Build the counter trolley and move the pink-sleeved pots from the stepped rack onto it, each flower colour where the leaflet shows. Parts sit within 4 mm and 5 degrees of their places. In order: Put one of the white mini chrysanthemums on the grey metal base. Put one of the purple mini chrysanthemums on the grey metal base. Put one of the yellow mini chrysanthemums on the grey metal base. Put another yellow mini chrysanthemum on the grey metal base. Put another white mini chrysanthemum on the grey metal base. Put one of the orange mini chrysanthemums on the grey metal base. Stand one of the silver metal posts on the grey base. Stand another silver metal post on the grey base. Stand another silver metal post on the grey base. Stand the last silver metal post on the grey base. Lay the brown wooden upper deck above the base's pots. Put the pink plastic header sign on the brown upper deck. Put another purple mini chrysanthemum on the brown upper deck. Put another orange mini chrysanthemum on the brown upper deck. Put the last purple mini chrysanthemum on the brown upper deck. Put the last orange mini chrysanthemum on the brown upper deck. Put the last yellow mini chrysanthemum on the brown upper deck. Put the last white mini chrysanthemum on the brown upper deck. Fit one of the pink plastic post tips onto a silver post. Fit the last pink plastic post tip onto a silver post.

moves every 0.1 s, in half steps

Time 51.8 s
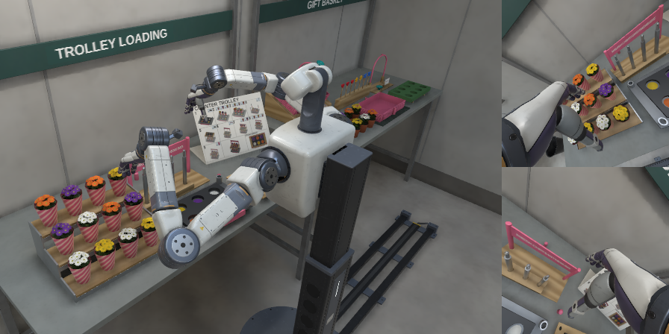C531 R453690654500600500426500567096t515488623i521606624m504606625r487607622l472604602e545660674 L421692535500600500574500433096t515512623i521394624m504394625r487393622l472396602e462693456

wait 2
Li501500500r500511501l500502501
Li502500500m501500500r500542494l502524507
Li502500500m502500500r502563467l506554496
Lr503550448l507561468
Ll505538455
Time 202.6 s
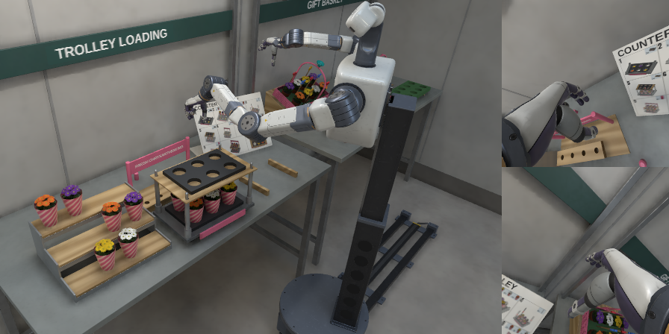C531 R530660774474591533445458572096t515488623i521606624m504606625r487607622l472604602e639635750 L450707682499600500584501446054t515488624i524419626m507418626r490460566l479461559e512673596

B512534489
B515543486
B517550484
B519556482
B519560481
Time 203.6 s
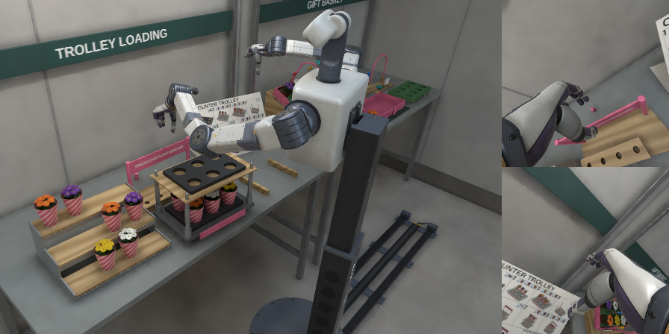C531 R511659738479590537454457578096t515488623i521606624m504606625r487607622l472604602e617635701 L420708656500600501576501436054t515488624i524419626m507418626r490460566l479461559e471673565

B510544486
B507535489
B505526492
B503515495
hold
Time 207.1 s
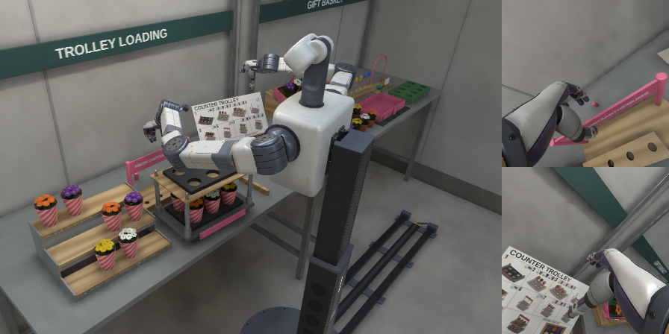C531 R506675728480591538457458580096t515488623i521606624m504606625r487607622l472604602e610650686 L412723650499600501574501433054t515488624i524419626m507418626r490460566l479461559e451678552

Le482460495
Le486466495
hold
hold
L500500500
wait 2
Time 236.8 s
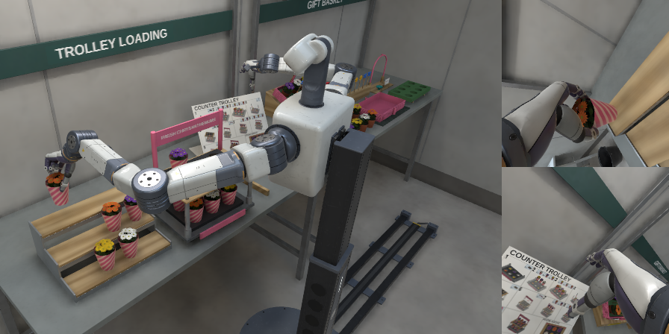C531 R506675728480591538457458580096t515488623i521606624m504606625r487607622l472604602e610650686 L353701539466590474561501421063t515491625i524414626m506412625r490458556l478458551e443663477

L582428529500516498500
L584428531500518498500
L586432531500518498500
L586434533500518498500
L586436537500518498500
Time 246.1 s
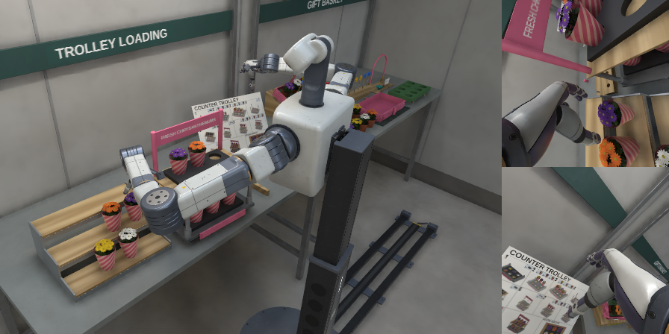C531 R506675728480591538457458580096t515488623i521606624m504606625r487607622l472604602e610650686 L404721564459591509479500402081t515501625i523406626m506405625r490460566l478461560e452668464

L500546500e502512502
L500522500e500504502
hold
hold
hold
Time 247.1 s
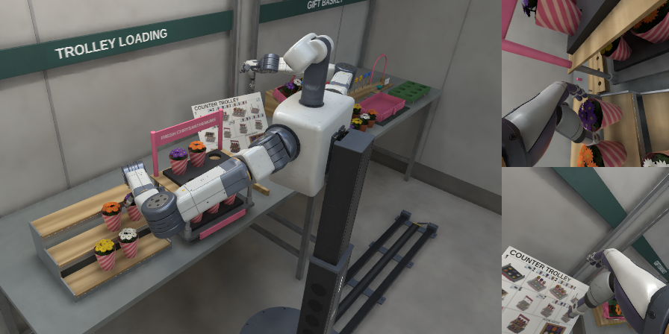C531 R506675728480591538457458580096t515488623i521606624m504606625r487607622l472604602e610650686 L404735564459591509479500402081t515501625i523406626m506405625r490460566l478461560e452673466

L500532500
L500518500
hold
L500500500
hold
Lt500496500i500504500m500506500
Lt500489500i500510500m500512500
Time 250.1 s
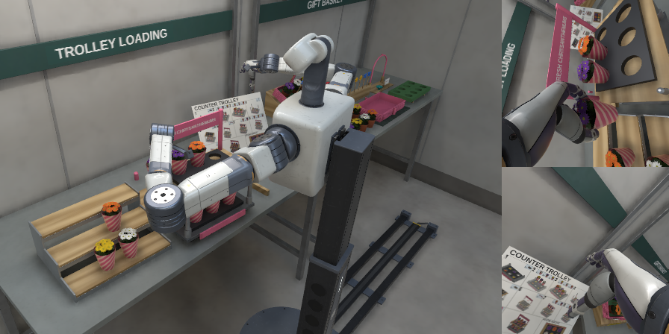C531 R506675728480591538457458580096t515488623i521606624m504606625r487607622l472604602e610650686 L430695565458590509479500402063t515493624i523416626m506415625r490457556l478458551e455661458

L577424523
L576428529
L576432535
L575434545
L575436553
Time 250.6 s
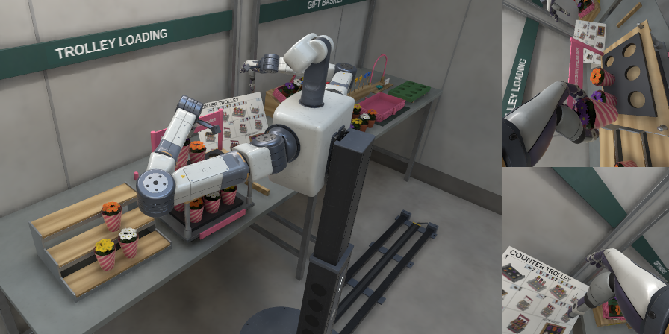C531 R506675728480591538457458580096t515488623i521606624m504606625r487607622l472604602e610650686 L450676573458591509479500402063t515493624i523416626m506415625r490457556l478458551e446657470

L570442564
L566450572e454464621
L561460582e468458632
L555474590
L548490597
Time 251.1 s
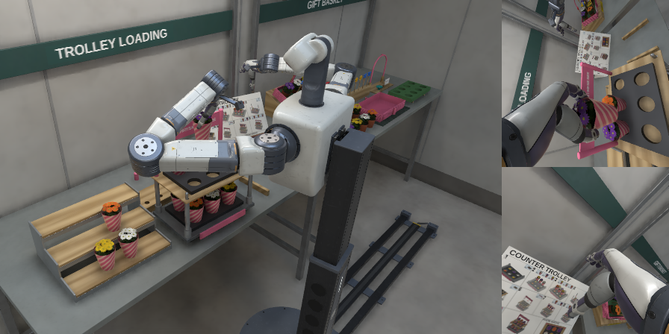C531 R506675728480591538457458580096t515488623i521606624m504606625r487607622l472604602e610650686 L468664593459591508479500402063t515493624i523416626m506415625r490457556l478458551e436648504

L540510599
L530534596
L523556588
L514578571502502500500
L509592555
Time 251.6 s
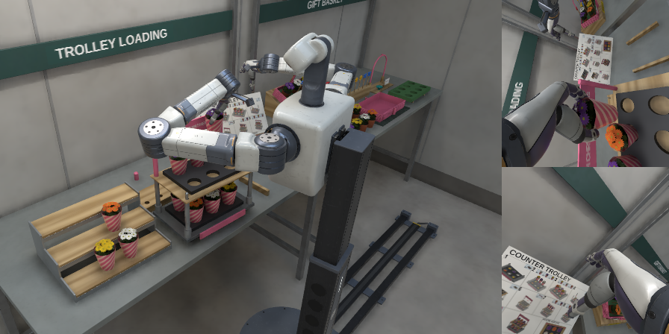C531 R506675728480591538457458580096t515488623i521606624m504606625r487607622l472604602e610650686 L475675617459591508479499402063t515493624i523416626m506415625r490457556l478458551e437652529

L504598534
L501596520e506554502
L500580508e504540494
L500558502e503534490
L500530500
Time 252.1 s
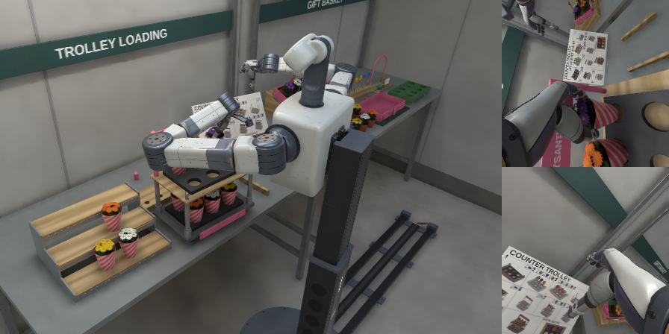C531 R506675728480591538457458580096t515488623i521606624m504606625r487607622l472604602e610650686 L476697622459591509479500402063t515493624i523416626m506415625r490457556l478458551e439664531

hold
hold
hold
L500502500
L498508500
L498512500
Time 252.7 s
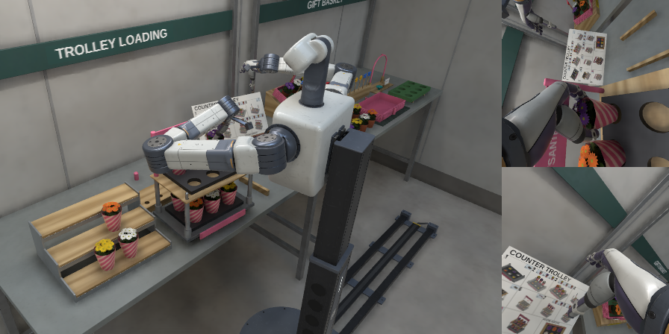C531 R506675728480591538457458580096t515488623i521606624m504606625r487607622l472604602e610650686 L476699622459591509479500402063t515493624i523416626m506415625r490457556l478458551e439666530

L500512500
L502510500
L500510500
L500510500
L500512500
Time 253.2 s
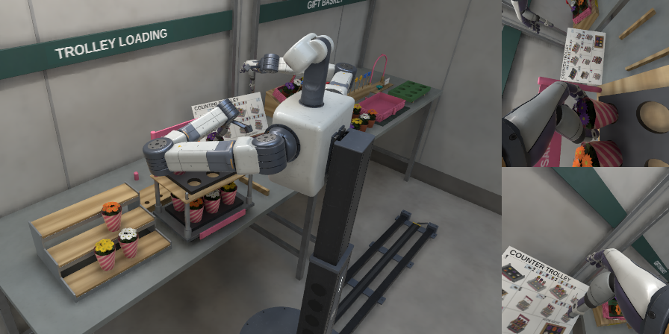C531 R506675728480591538457458580096t515488623i521606624m504606625r487607622l472604602e610650686 L476702622459591509478500402063t515493624i523416626m506415625r490457556l478458551e439668530

L500512500
L500510500
L500510500
hold
L500504498
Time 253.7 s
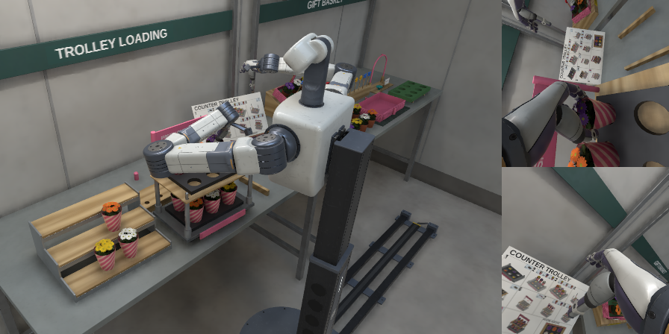C531 R506675728480591538457458580096t515488623i521606624m504606625r487607622l472604602e610650686 L476704623459591509479500402063t515493624i523416626m506415625r490457556l478458551e440669530

hold
hold
L500500500
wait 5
Lt500492500i500504500m500505500
Lt500499500i500501500m500501500
L500500500t500502500i500498500m500498500
Lt500504500i500496500m500496500
Lt500508500i500490500m500491500r500501502l500501501
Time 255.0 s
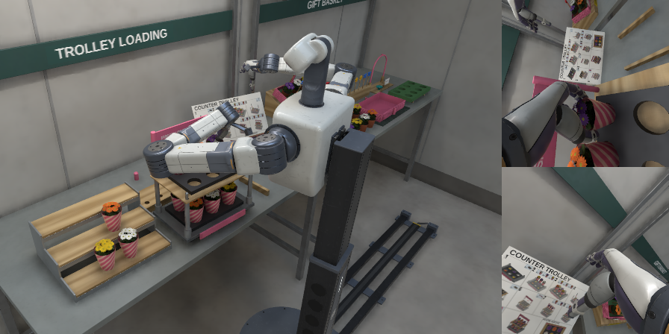C531 R506675728480591538457458580096t515488623i521606624m504606625r487607622l472604602e610650686 L476704622459591509479500402067t514495624i523413626m506412625r490457556l478458551e440669529

Lr500502504l500502504
Lt500504500i500495500r500501503l501503504
Lm500499500r500501506l501501505
hold
Lr500500504l501500502
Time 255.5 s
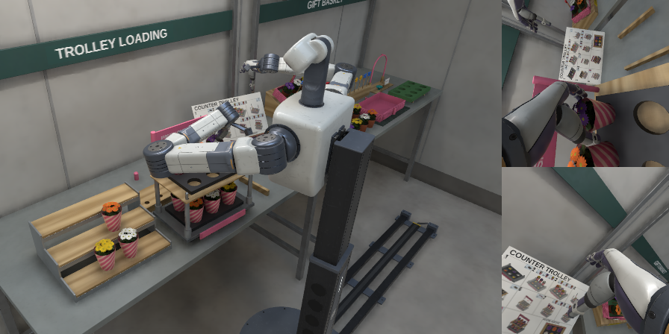C531 R506675728480591538457458580096t515488623i521606624m504606625r487607622l472604602e610650686 L476704622459591509479500402082t514502624i523405626m506405625r490459562l478461556e440669530

Lr500500502l500500502
Lr500500502
Ll500500502
L500488500
L500464500r500501501l501500501
L500436500
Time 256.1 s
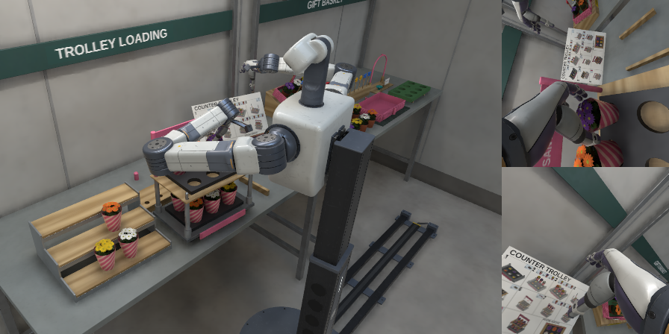C531 R506675728480591538457458580096t515488623i521606624m504606625r487607622l472604602e610650686 L476699622459591509479500402082t514502624i523405626m506405625r490460566l479461559e439668530

L500414500
L498400500
L492396500
L478400497500502500500
L460408492500504500500
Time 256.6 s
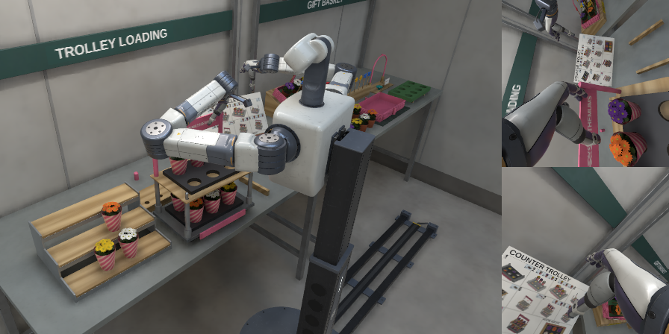C531 R506675728480591538457458580096t515488623i521606624m504606625r487607622l472604602e610650686 L473673622459591510477500403082t514502624i523405626m506405625r490460566l479461560e438653532

L441426488500506500500
L421452485500508500500
L405480482500508500500
L399506480498510500500
L399522480500510500500e496520442
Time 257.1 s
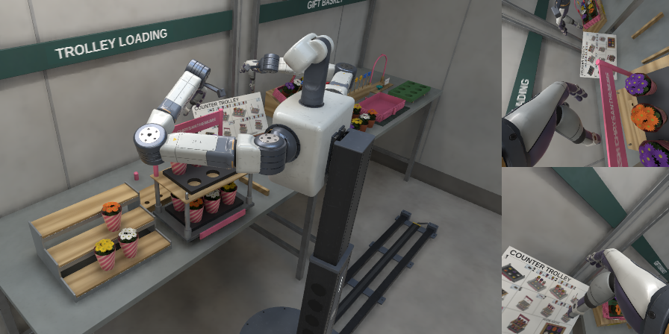C531 R506675728480591538457458580096t515488623i521606624m504606625r487607622l472604602e610650686 L450666618460591513470500405082t514502624i523405626m506405625r490460566l479461560e436651520

L401536482500510500500
L405544482500508500500
L407550482500508500500
L411552484500510502500
L411558484500510502500
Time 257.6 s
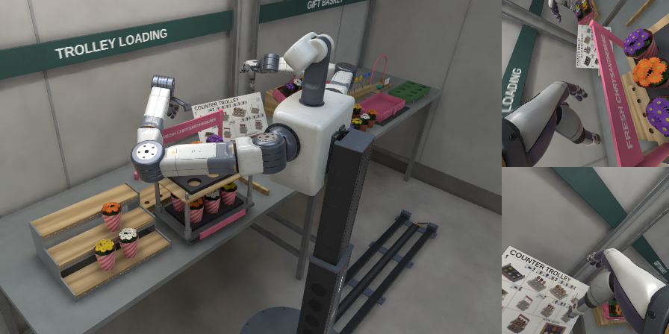C531 R506675728480591538457458580096t515488623i521606624m504606625r487607622l472604602e610649686 L425678613461591516461500408082t514502624i523405626m506405625r490460566l479461560e436659508

L415560485500508500500
L415562483500508500500
L419560483500508500500
L425560485502508500500
L435556488500506502500
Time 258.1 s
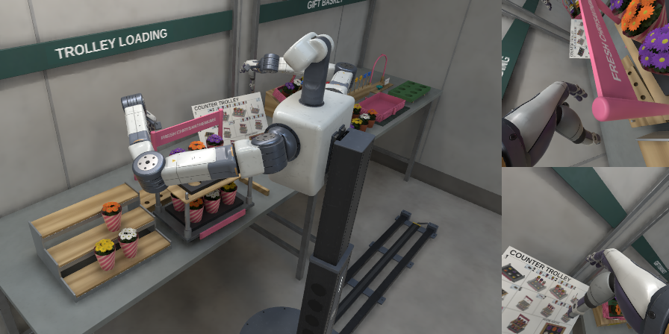C531 R506675728480591538457458580096t515488623i521606624m504606625r487607622l472604602e610649686 L404695609463591519455500411082t514502624i523405626m506405625r490460566l479461560e437667506

L450542491500504502500
L468526494
L488512497500502500500
hold
hold
hold
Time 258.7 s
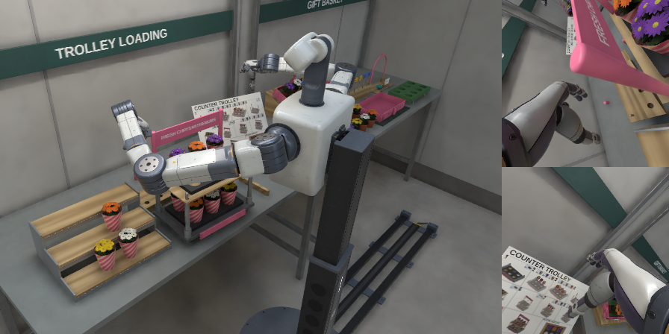C531 R506675728480591538457458580096t515488623i521606624m504606625r487607622l472604602e610649686 L398700608463591520453500412082t514502624i523405626m506405625r490460566l479461560e438669508

B500500503
B500500515
B500499532
B500499547
B499499558
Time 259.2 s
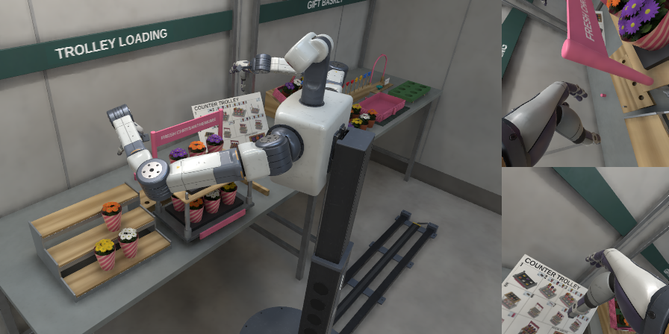C531 R491675722477591535451458576096t515488623i521606624m504606625r487607622l472604602e598649690 L394699594461591516461500408082t514502624i523405626m506405625r490460566l479461560e442669497

B499499564
L500500498 B500499565
B500499559
B500499549
B500499535
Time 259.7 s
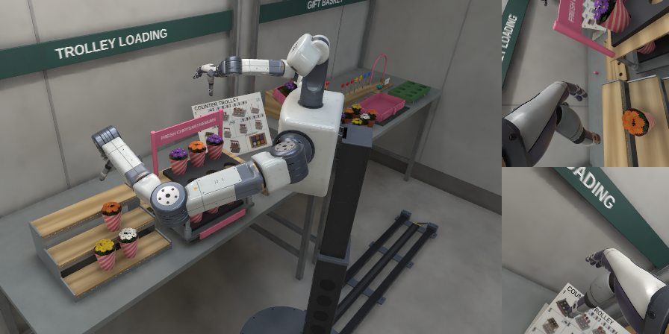C531 R454675701470591530435458563096t515488623i521606624m504606625r487607622l472604602e565649694 L388700554459591507483500401082t514502624i523405626m506405625r490460566l479461560e457669471

B499500518
hold
hold
hold
hold
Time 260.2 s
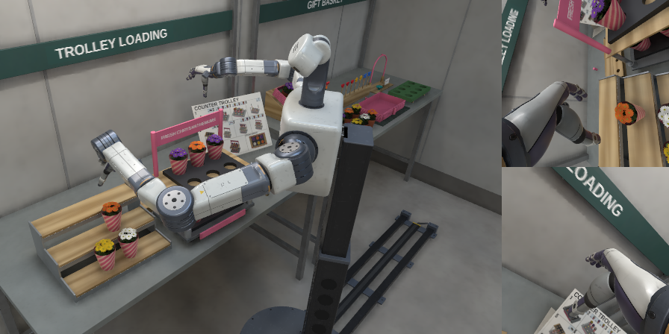C531 R450675698469591529433458561096t515488623i521606624m504606625r487607622l472604602e561649694 L389699548458591506486500401082t514502624i523405626m506405625r490460566l479461560e460669467

hold
hold
hold
hold
hold
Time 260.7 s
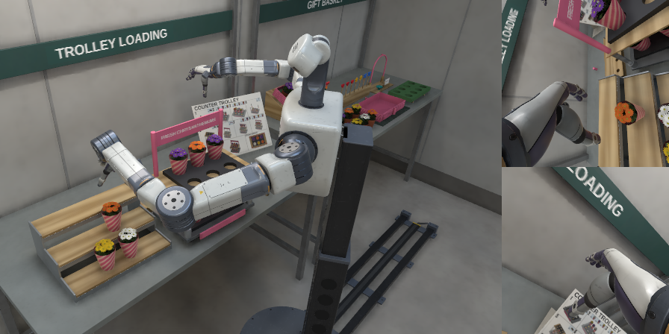C531 R449675697469591529433458561096t515488623i521606624m504606625r487607622l472604602e561649694 L389700548458591506486500401082t514502624i523405626m506405625r490460566l479461560e460669467

hold
L498520500
L498540500
L500562500
L500574502
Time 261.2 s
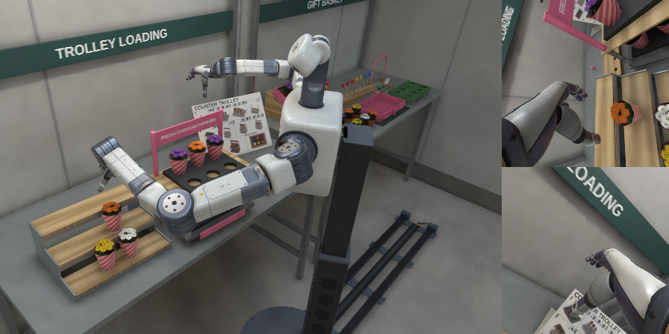C531 R450675697469591529433458561096t515488623i521606624m504606625r487607622l472604602e561649694 L388707548458591506486500401082t514502624i523405626m506405625r490460566l479461560e461673468

L500578502
L498572500
L498558500
L500540500
L502520500
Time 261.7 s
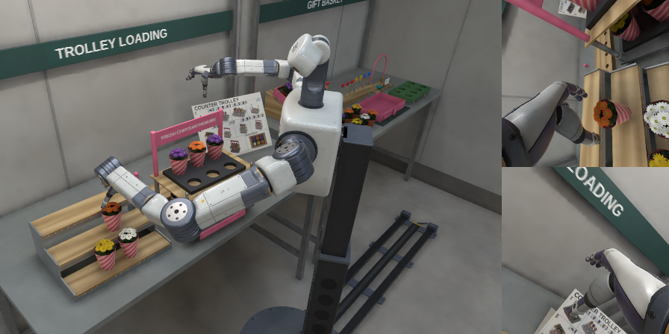C531 R449675697469591529433458561096t515488623i521606624m504606625r487607622l472604602e561649694 L388724549458591506486500401082t514502624i523405626m506405625r490460566l479461560e463680469

L502508500
hold
hold
L500516500
L500536500
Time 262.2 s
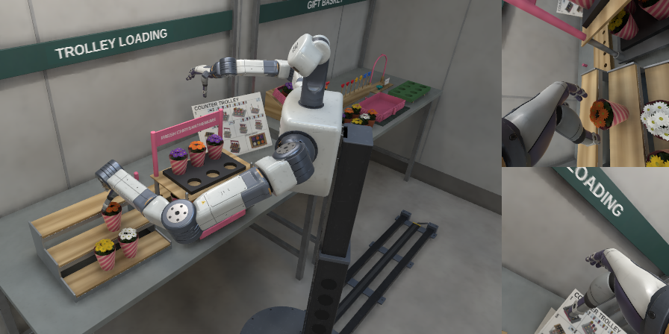C531 R450675697469591529433458561096t515488623i521606624m504606625r487607622l472604602e561649694 L388727549458591506486500401082t514502624i523405626m506405625r490460566l479461560e464681470

L500550500e506514504
L500550500
L500544500
L500534500
L500518500
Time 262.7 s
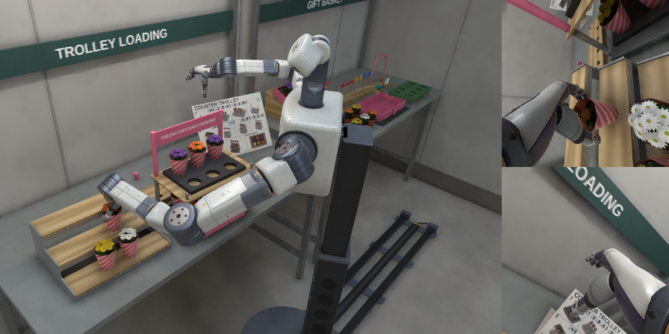C531 R449675697469591529433458561096t515488623i521606624m504606625r487607622l472604602e561649694 L388738549458591506486500401082t514502624i523405626m506405625r490460566l479461560e465686472

hold
hold
Lt501494500i500504500m500506500
Lt501488500i500511500m500511500
Lm500510500
Lt500497500i500501500m500502500
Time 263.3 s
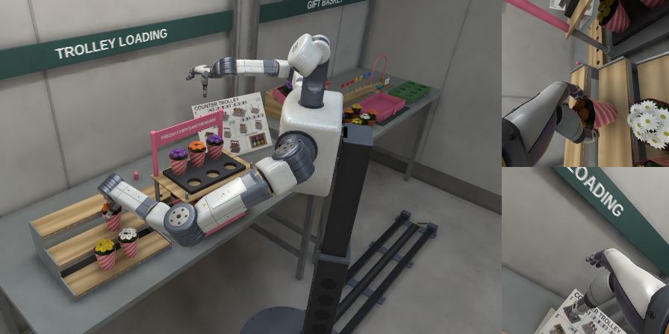C531 R449675697469591529433458561096t515488623i521606624m504606625r487607622l472604602e561649694 L388738549458591506486500401066t515494624i524413626m506413626r490460566l479461559e465686472

Lt500494500i500499500m500502499r500499498l500500498
Lt500488500i500502500m500504499r500500497
Lt500488500i500504500m500506499r500500497l501500497
L500500500t500486499i500507500m500510499r500500497
Li499507500r500500497l501499498
Lm500510499r500500497l500500498
Lr500500497l500500498
L500496500t500486499l500500498
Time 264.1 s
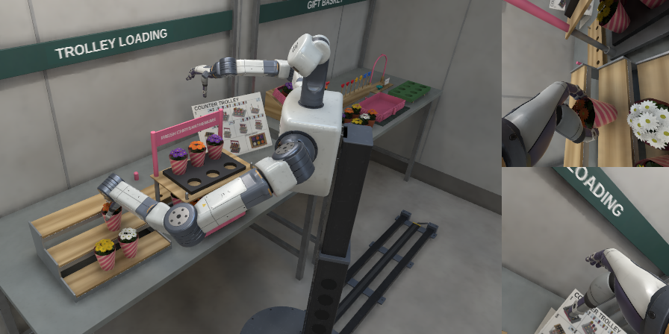C531 R449675697469591529433458561096t515488623i521606624m504606625r487607622l472604602e561649694 L388738549458591506486500401063t516492624i523414626m506414625r490460560l479460555e465686472

L502474500r500499497l500499498
L504446500
L520420503
L542410507r500499499l500499498
L559412512
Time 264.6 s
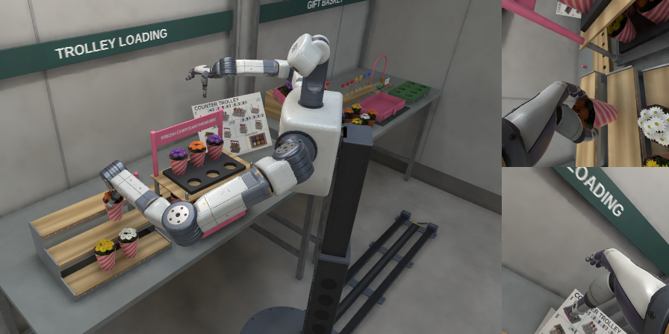C531 R449675697469591529433458561096t515488623i521606624m504606625r487607622l472604602e561649694 L391726549458591506486500401063t516492624i523414626m506414625r490459557l478459552e465681466

L573422517e506468460
L581430521i500506500r499499499e506470464
L585438523e506476472
L586444527e505482478
L590448532
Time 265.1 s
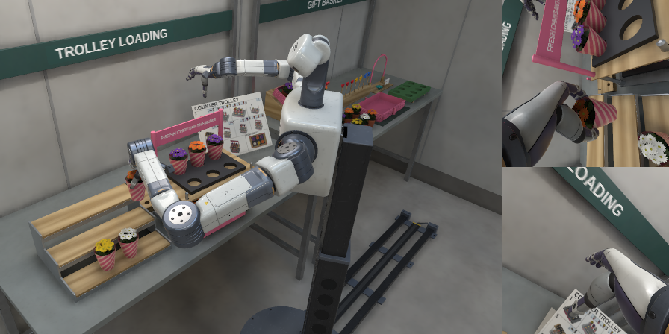C531 R449675697469591528433458561096t515488623i521606624m504606625r487607622l472604602e561649694 L412707554458591506486500401063t516492624i524414626m506414625r490458556l478459551e466674458

L592452534
L592454538
L592458542
L591460546
L589466546
